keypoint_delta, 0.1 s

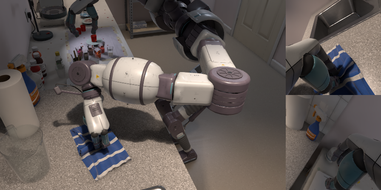R -252 456 1009, 0 100 0, -96 0 -27, 52, tips 21 22 153, 29 94 155, 6 94 154. L -147 662 545, 1 100 -2, -46 2 89, 0, tips 22 -39 152, 29 -58 153, 6 -57 152. Camera 832, 1 63 78, 100 -1 0

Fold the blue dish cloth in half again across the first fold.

R499500499505501502497501499t500500500i500499499m500500500 L500504499501500500501499500t503471490i499520491m501507496
